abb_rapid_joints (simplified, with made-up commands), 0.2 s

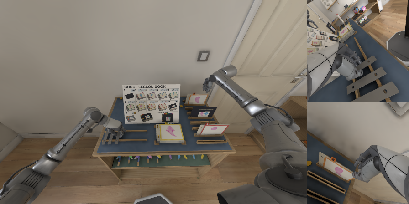R joints 37 60 -21 76 52 -66 21, 729 -585 977, -1 0 -100, 98 -18 -1, 18, tips 16 34 134, 25 68 136, 6 68 136, -11 69 132. L joints 31 34 -32 101 78 -84 -54, 559 142 822, 0 0 -100, 19 98 0, 17, tips 16 -34 134, 25 -67 135, 6 -67 135, -11 -43 65. Torso joints 759. Base. Head -12 41. Camera 138 -19 1465, 73 -15 -67, -20 -98 0
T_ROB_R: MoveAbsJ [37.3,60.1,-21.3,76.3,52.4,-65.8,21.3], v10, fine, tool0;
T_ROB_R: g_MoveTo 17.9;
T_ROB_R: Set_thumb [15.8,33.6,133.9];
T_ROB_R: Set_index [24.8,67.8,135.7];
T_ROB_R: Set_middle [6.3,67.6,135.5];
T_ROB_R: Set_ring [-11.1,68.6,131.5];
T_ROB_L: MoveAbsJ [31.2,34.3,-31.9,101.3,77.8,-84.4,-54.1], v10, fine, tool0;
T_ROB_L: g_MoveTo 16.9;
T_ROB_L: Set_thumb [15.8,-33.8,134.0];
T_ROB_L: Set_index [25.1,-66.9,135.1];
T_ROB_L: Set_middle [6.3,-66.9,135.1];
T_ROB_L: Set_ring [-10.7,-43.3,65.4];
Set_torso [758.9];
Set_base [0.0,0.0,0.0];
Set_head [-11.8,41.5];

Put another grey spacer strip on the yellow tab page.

T_ROB_R: Set_thumb [15.1,33.6,133.8];
T_ROB_R: Set_index [24.3,67.4,135.2];
T_ROB_R: Set_ring [-11.1,69.0,131.6];
T_ROB_L: MoveAbsJ [31.2,34.3,-31.8,101.4,77.9,-84.4,-54.0], v10, fine, tool0;
T_ROB_L: g_MoveTo 2.4;
T_ROB_L: Set_thumb [15.8,-42.8,132.0];
T_ROB_L: Set_index [24.5,-62.2,133.7];
T_ROB_L: Set_middle [6.1,-62.3,133.3];
T_ROB_L: Set_ring [-10.7,-44.3,62.4];
